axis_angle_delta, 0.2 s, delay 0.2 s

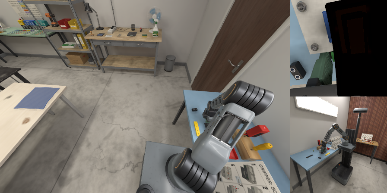R 440 -265 897, 2 -24 -97, -100 -5 -1, 26. Base. Camera 15 179 1617, 63 10 -77, 16 -99 0

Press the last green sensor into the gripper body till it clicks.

position: 0.1 -0.1 5.5; rotation: -0.04 -0.12 0.99 0.8
base: 0.0 0.0 0.0
